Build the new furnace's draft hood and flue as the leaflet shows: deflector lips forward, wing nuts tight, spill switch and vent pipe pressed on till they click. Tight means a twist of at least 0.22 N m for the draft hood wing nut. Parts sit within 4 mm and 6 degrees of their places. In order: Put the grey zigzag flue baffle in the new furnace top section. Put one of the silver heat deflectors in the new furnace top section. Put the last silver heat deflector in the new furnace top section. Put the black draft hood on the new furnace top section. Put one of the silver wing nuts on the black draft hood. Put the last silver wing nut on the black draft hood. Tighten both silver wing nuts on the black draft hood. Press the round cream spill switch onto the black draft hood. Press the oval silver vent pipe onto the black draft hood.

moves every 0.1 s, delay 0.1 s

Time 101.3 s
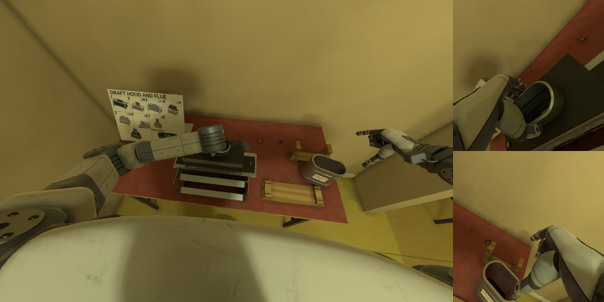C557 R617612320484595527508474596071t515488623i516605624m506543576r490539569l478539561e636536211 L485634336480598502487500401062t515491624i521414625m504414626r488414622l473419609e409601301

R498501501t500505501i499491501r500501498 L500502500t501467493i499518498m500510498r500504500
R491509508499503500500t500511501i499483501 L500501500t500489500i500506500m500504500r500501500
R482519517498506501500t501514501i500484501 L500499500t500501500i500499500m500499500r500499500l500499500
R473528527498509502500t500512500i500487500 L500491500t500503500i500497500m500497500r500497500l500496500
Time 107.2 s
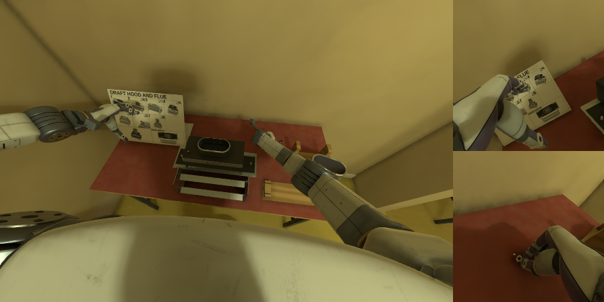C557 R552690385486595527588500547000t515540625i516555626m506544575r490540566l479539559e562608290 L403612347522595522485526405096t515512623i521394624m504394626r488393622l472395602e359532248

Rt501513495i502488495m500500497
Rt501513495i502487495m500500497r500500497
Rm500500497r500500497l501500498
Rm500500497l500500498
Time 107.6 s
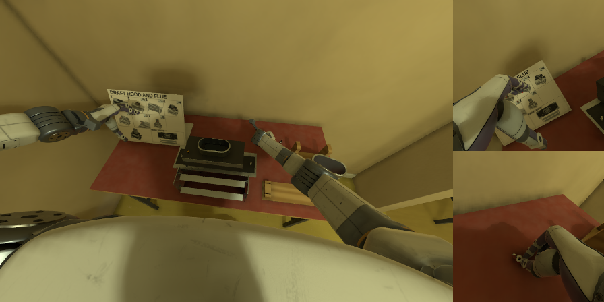C557 R552690385486595527588500547000t515542624i516554625m506544571r490540563l479539557e562608290 L403612347522595522485526405096t515512623i521394624m504394626r488393622l472395602e359532248

Rm500500497r500500497l500500498
Rt502512496m500500497r500500497l500500498
hold
Rm500500497r500501498l500501498
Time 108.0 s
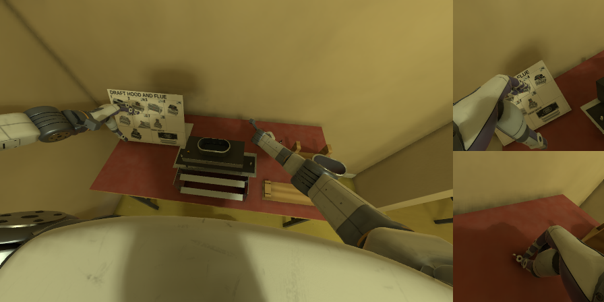C557 R552690385486595527588500547000t515541624i516554625m506544567r490540559l479539554e562608290 L403612347522595522485526405096t515512623i521394624m504394626r488393622l472395602e359532248

R501497500
R501491499e513499499
R502485497m500501498r499501499l500501499e521499497
R503481495
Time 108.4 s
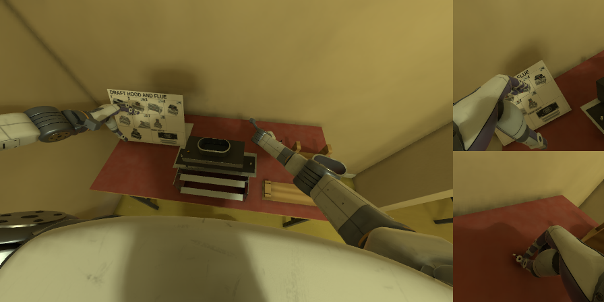C557 R552687385486595528589500547000t515541624i516554625m507544564r490541558l479540552e566607289 L404612347522595522485526405096t515512623i521394624m504394626r488393622l472395602e360532248

R504481493
R504481493m500500499r500501499l500501499
R502485495
R501492498
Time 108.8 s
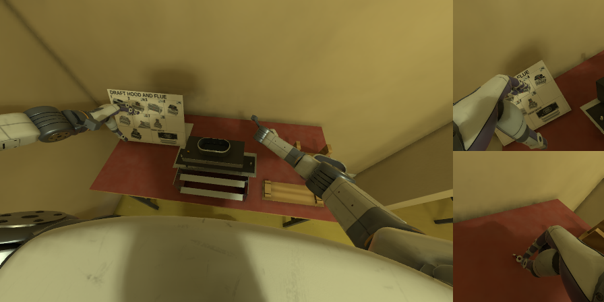C557 R553680382486595528589500547000t515541624i516554625m507545563r490542556l478542551e574608287 L403612347522595522485526405096t515512623i521394624m504394626r488393622l472395602e359532248

hold
hold
hold
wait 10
Rt503513495r500501499
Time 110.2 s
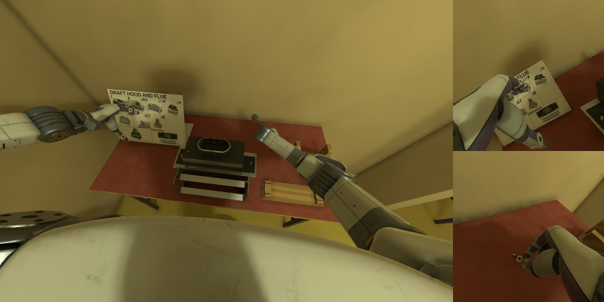C557 R553679382486595527588500547000t515541624i516554625m507545563r490542556l478542551e575608287 L403612347522595522485526405096t515512623i521394624m504394626r488393622l472395602e359532248

hold
R497496494500497500500
R492488483500491500500
R488480471500484500500
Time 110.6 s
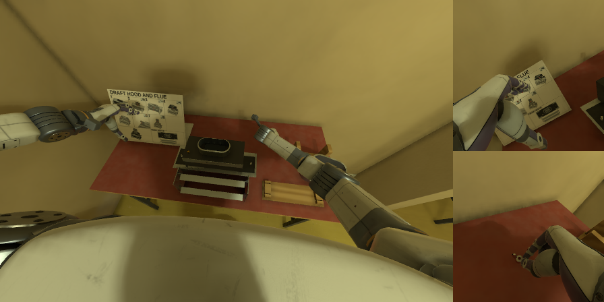C557 R553678381485595527587500549000t515542624i516554625m507545563r490543556l478542551e576608286 L404612347522595522485526405096t515512623i521394624m504394626r488393622l472395602e360532248

R486475465500478500500e547498476
R484473464500475500500e546492478
R484473466500473500500e543488480
R485475468499473501500e538486482
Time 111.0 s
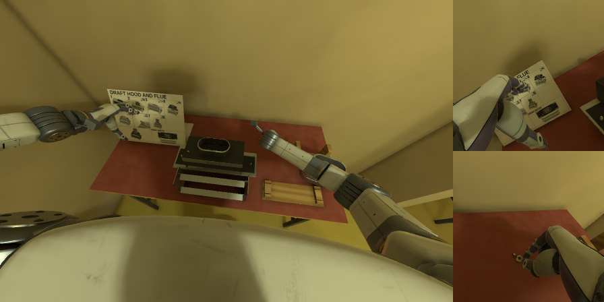C557 R547669368479595522570499571000t515542624i516554625m507545563r490543556l478542551e591608278 L403612347522595522485526405096t515512623i521394624m504394626r488393622l472395602e359532248

R486476469499473501500e536483484
R486476469500473500500
R486475470500473500500
R485476469500472500500
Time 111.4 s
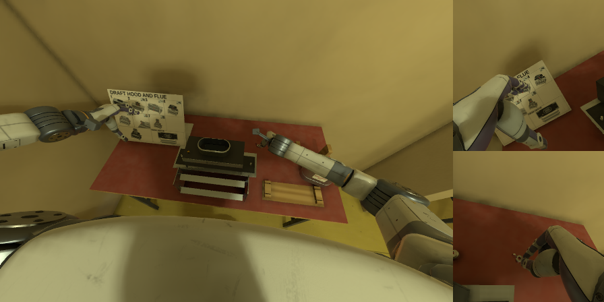C557 R540658354472595512537499593000t515542624i516554625m507545563r490543556l478542551e608600271 L403612347522595522485526405096t515512623i521394624m504394626r488393622l472395602e359532248

R485476468499472501500
R483479466499473501500
R482481464500475501500e519479494
R484491466500479500500
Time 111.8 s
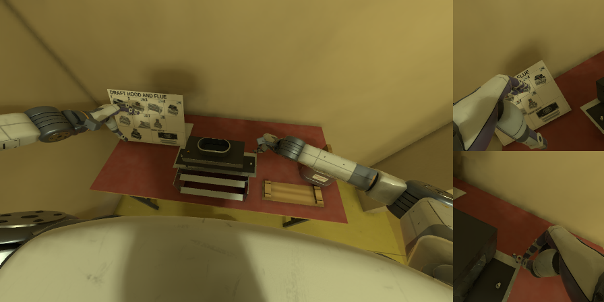C557 R534650340469595501502500600000t515542624i516554625m507545563r490543556l478542551e616593267 L403612347522595522485526405096t515512623i521394624m504394626r488393622l472395602e359532248

R488504474500484500500
R492511483499490500500
hold
hold
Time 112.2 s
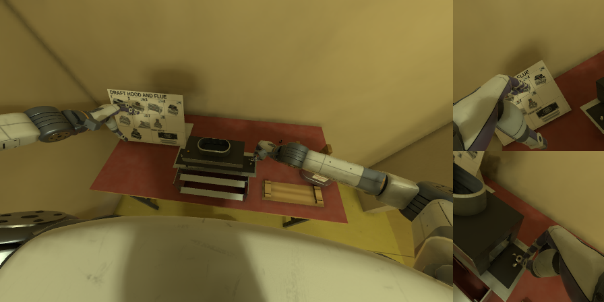C557 R530652332470595496486500599000t515542624i516554625m507545563r490543556l478542551e618591266 L403612347522595522485526405096t515512623i521394624m504394626r488393622l472395602e359532248

hold
R500500500
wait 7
R500505500500500501500
R500510500
R500511500
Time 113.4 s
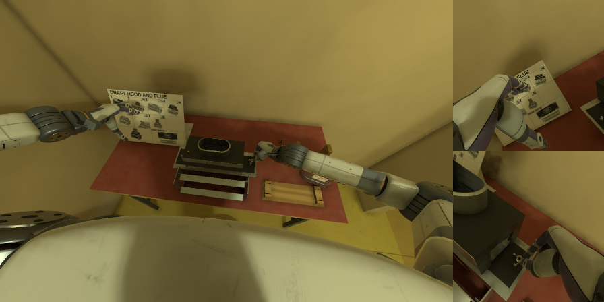C557 R530653332469595495486500599000t515542624i516554625m507545563r490543556l478542551e618592265 L403612347522595522485526405096t515512623i521394624m504394626r488393622l472395602e359532248

R500508500
R499505500
R500505500
R500505500
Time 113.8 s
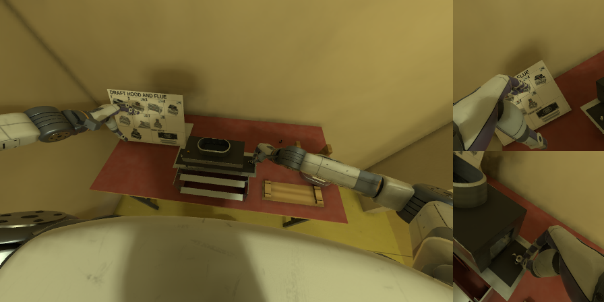C557 R530656332469595495486500599000t515542624i516554625m507545563r490543556l478542551e617593265 L403612347522595522485526405096t515512623i521394624m504394626r488393622l472395602e359532248

R500505500
R500504500
R500504500
hold
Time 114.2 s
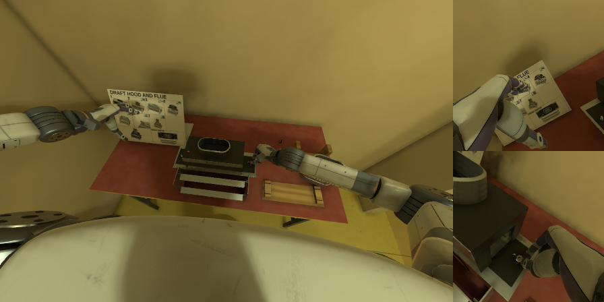C557 R530658332469595495486500599000t515542624i516554625m507545563r490543556l478542551e617594265 L403612347522595522485526405096t515512623i521394624m504394626r488393622l472395602e359532248

hold
hold
hold
hold
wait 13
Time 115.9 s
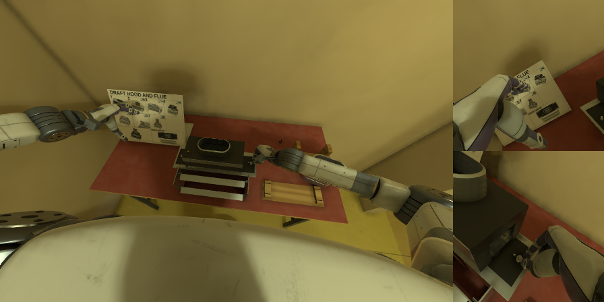C557 R530659332469595495486500599000t515541624i516554625m507545563r490543556l478542551e616594265 L403612347521595522485526405096t515512623i521394624m504394626r488393622l472395602e359532248

hold
hold
hold
hold
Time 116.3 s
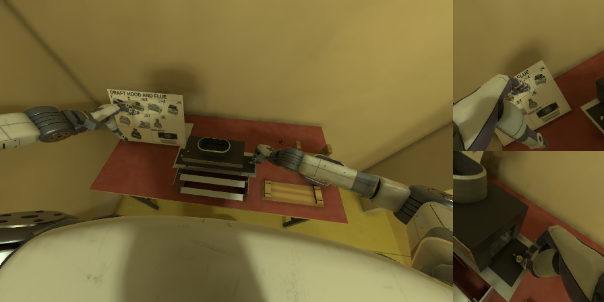C557 R530658332469595496486500599000t515541624i516554625m507545563r490543556l478542551e617594265 L403612347522595522485526405096t515512623i521394624m504394626r488393622l472395602e359532248

hold
hold
hold
hold
hold
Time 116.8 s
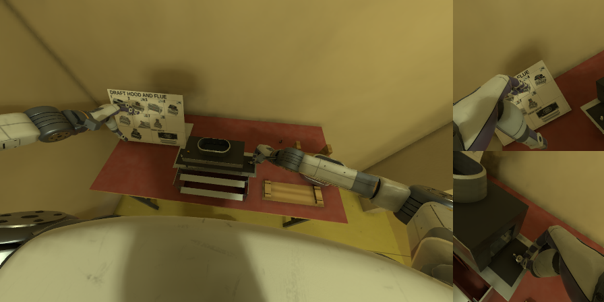C557 R530658332469595496486500599000t515541624i516554625m507545563r490543556l478542551e617594265 L403612347522595522485526405096t515512623i521394624m504394626r488393622l472395602e359532248

hold
hold
hold
hold
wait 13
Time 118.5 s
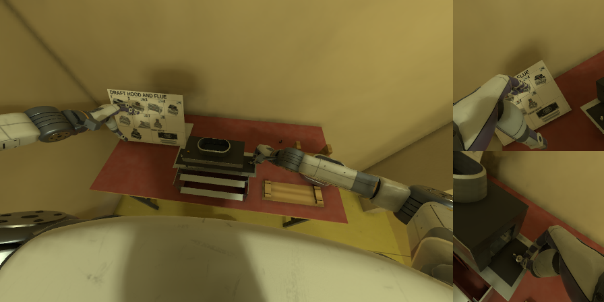C557 R530658332469595496486500599000t515541624i516554625m507545563r490543556l478542551e617594265 L403612347522595522485526405096t515512623i521394624m504394626r488393622l472395602e359532248

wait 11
Lm500502500
Li498500500m500519498r500510501l500502501
Li496500500m500549483r500540495l502524507
Li495500500m501557459r502563468l506554496
Lm502540453r502552448l507562469
Lr502525452l504539452
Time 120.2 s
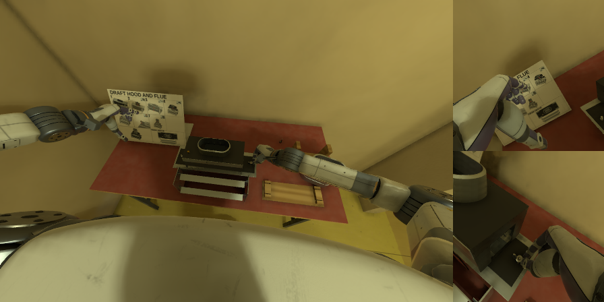C557 R530658332469595496486500599000t515541624i516554625m507545563r490543556l478542551e617594265 L403612347522595522485526405080t515512623i517394624m504441608r488435615l474422609e359532248

hold
Lm500501496l501500485
Lm500500498r500500498l501500498
Lr500500498l501500498
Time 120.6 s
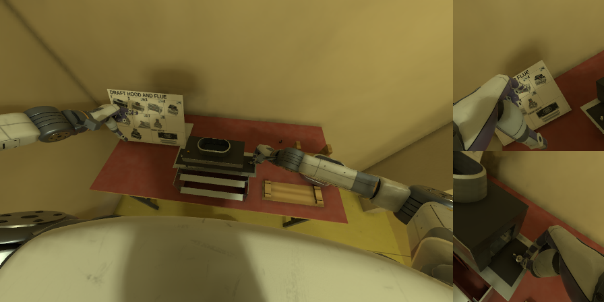C557 R530658332469595495486500599000t515541624i516554625m507545563r490543556l478542551e617594265 L403612347522595522485526405071t515512623i516396624m506456574r490460567l479461561e359532248

Ll500500498
hold
Rt501506498i501493498 L506502504499497500500t500481502i499512501l500500499
Rt499500500i500499500 L518504513498492499500
Rt500498500i500502500 L531506522496484498500t500484501i499513500
Rt500496500i499504500 L540506530495477498500t500488500i500511500
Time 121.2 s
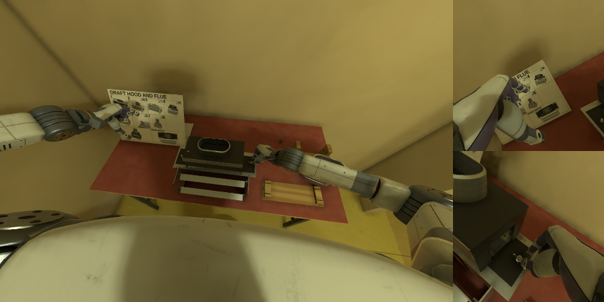C557 R530658332469595496486500599000t515541624i516555626m507545563r490543556l478542551e617594265 L406613348521595522489524404053t515499624i515406626m506456574r490460566l479461560e359537249

R501496501t501489499i499511499m500500502r500499502l500499501 L543506533495471497500t500488500i500512500
R502487501t501488500i499511500m500497504r500498506l501497503 L543505533495469496500t500487500i500513500
R503476501t500491500i499507500m500500505r500499504l500499504 L542506531495468495500t500490500i500512500e534570561
R505469500t500497500m500500504r500499503l500499503 L541506529495468495500t500491500i500512500
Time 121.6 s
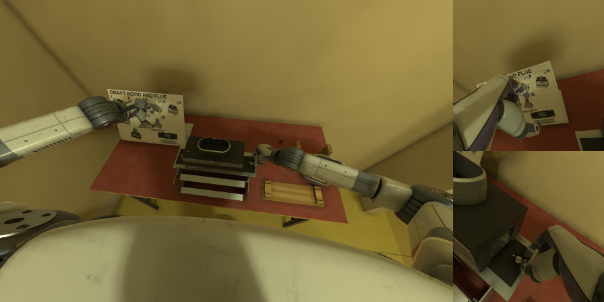C557 R531656332469595496486500599007t515532624i515564625m507544565r490541558l478541552e617593265 L422615360518596522524517404031t515484625i515420625m506456574r490460566l479461560e362564265

R514467499501500500500i500499500m500500503r500499505l501499506 L542506530496467494500t500492500i500512500
R529472497502501499500m500500506 L542507531496467494500t500492500i500506500
R542476494503502499500r500500504e526471475 L543507530497469494500t500497500i500505500
R549475492503503499500m499500504r500500502e528467468 L543507529498472494500t500501500i500502500
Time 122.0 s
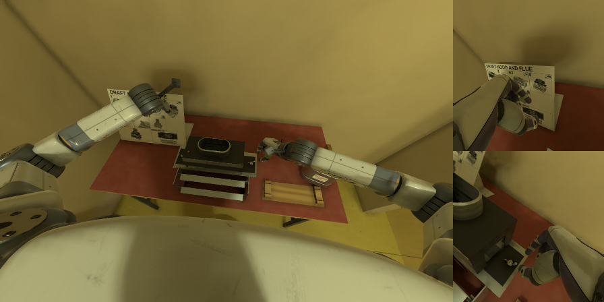C557 R536645332470595497487499599011t515528624i515566625m507543570r490540564l479539558e623587262 L437617372517596523563508423014t515474625i515433626m506456574r490460566l479461560e381585288

R552472491504504499500e527464464 L539506526499477495500t501493498i501510498m500500499r500500499l500499499
R552470491505505498500 L532506523499482497500t500499500i500502500m500500501r501500500l500499500
R551470491505505497500m500500501 L522504516500488498500t501491498i501508498m500500499r500500499l501500499
R551469492505505497500 L511502508t500501501i500496501m500500501r500500501l501500501
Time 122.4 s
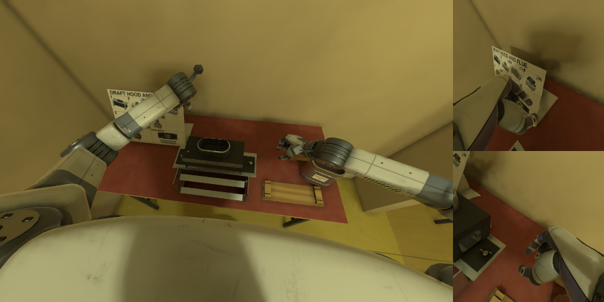C557 R555634329471596504492494599011t515528624i515565625m506543574r490540566l479539559e633573249 L452620383516595526584501446007t515469624i516439625m506456574r490460565l478461559e403593304

R551469492505505498500
R551470491505505498500 Li499495501
R551471491505504497500
R552472491505504497500
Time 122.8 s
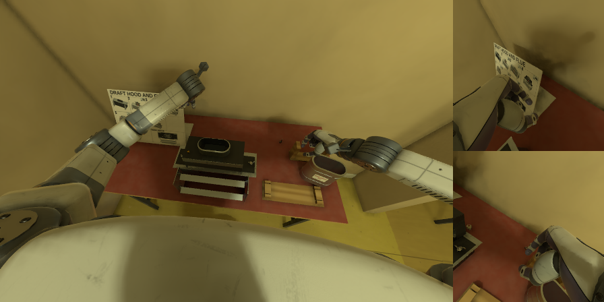C557 R576622326475596513499487599011t515528624i515565625m506543574r490540566l479539559e639560232 L455620385515595527587500451009t515470625i516436625m506456575r490460566l479461560e408593306

R554473492505505497500
R554475492505505497500
R553480492505504497500
R551487491504503498500
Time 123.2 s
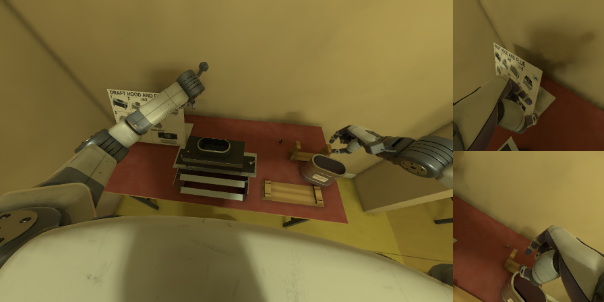C557 R596612323480596521504480598011t515528624i515565625m506543574r490540566l479539559e638548217 L455620385515595527587500451009t515470625i515436625m506456575r490460566l479461560e408593306

R545498493503503499500
R536509495502502499500
R523513497502501499500
R512509498501501499500
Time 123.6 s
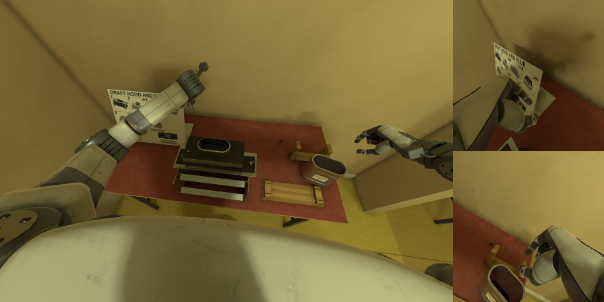C557 R615611321483595526507475597011t515528624i515565625m506543574r490540566l479539559e637541209 L455620385515595527587500451009t515470625i515436625m506456575r490460566l479461560e408593306

hold
R500500500 L500500500
hold
B500499499
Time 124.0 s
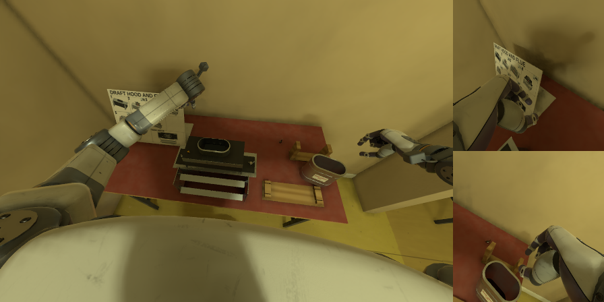C557 R617612320484595527508474596011t515528624i515565625m506543574r490540566l479539559e637541209 L455620385515595527587500451009t515470625i515436625m506456575r490460566l479461560e408593306

B500494492
B500484478
B500472461
B501461447
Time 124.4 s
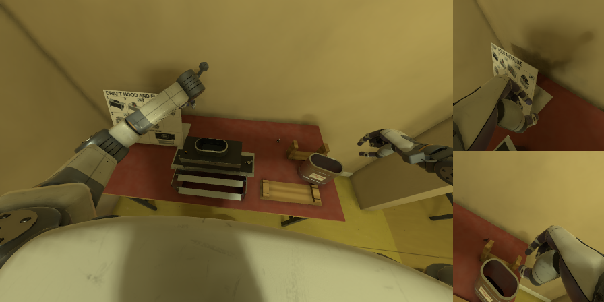C557 R618612320485595527508474596011t515528624i515565625m506543574r490540566l479539559e639541209 L456621385516595527587500451009t515470625i515436625m506456575r490460566l479461560e410593306

B503453435
B505449429
B508448428
B510450431
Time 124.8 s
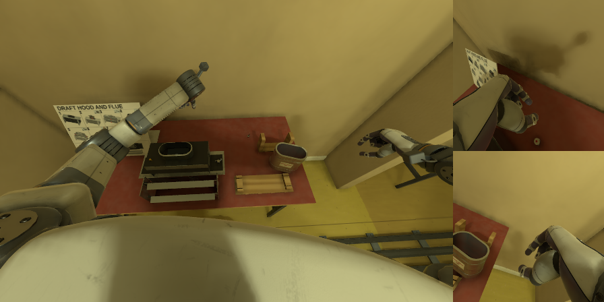C557 R617612320484595527508474596011t515528624i515565625m506543574r490540566l479539559e639541206 L455620385515595527587500451009t515470625i515436625m506456575r490460566l479461560e413593309

B512455436
B512463445
B510473459
B506484475
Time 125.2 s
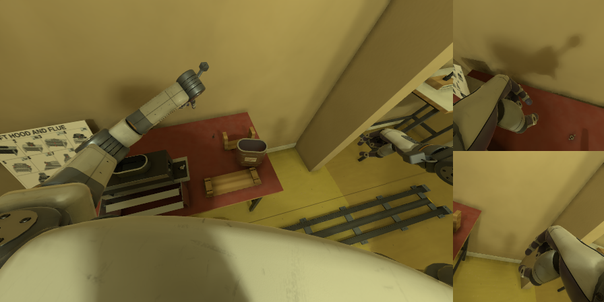C557 R617612320484595527508474596011t515528624i515565625m506543574r490540566l479539559e636541209 L455620385515595527587501451009t515470625i515436625m506456575r490460566l479461560e407593306

B503494490
hold
hold
hold
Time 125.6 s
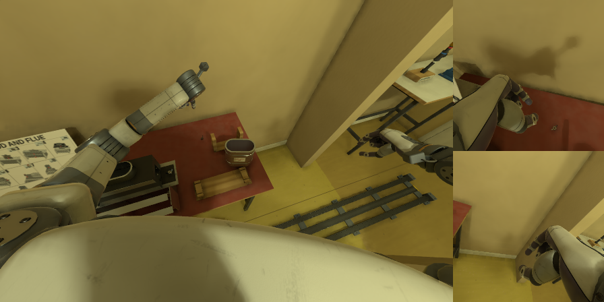C557 R617612320484595527508474596011t515528624i515565625m506543574r490540566l479539559e637541209 L455620385515595527587500451009t515470625i515436625m506456575r490460566l479461560e408593306

hold
L503513500 B500500500
L501529500
L498545500
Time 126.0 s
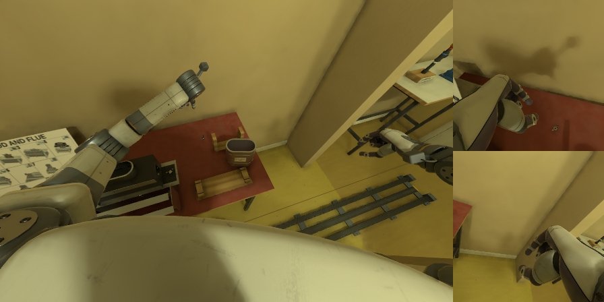C557 R617612320484595527508474596011t515528624i515565625m506543574r490540566l479539559e636541209 L455621385515595527587500451009t515470625i515436625m506456575r490460566l479461560e408594306

L498551500
L501555500e504516490
L503556499e506515491
L502556500e509515491
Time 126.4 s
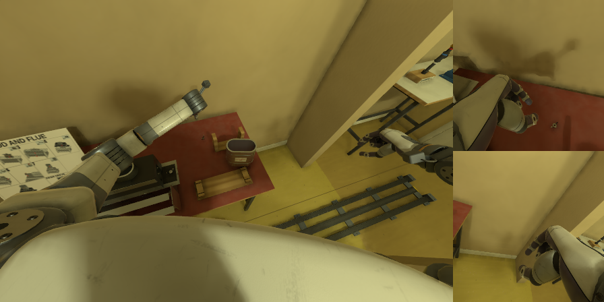C557 R617612320484595527508474596011t515528624i515565625m506543574r490540566l479539559e637541209 L455640385515595527587500451009t515470625i515436625m506456575r490460566l479461560e410600302

L500556499e511516491
L499553500
L500548500
L501540500
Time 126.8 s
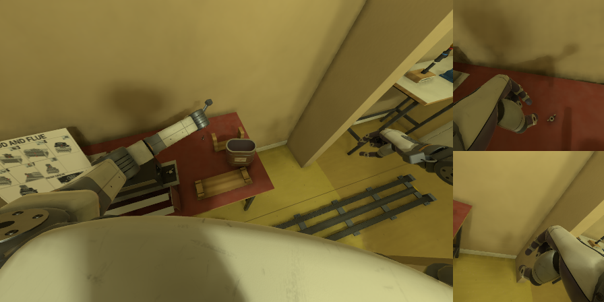C557 R617612320484595527508474596011t515528624i515565625m506543574r490540566l479539559e637541209 L456662385515595527587500451009t515470625i515436625m506456575r490460566l479461560e414606299

L501532499
L501519499
L500508500
hold
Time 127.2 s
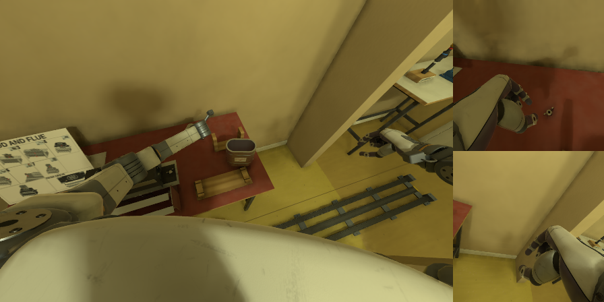C557 R617612320484595527508474596011t515528624i515565625m506543574r490540566l479539559e637541209 L456675384515595527587500451009t515470625i515436625m506456575r490460566l479461560e418610297

hold
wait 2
L502510503
L503521507
L505530509499500500500
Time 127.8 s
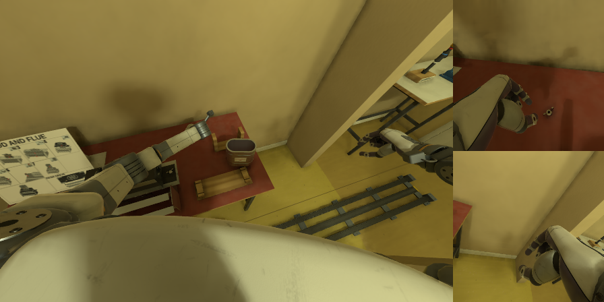C557 R617612320484595527508474596011t515528624i515565625m506543574r490540566l479539559e637541209 L456676385515595527587500451009t515470625i515436625m506456575r490460566l479461560e419610297

L505529510e524500507
L504525507
L502519504
L501511501
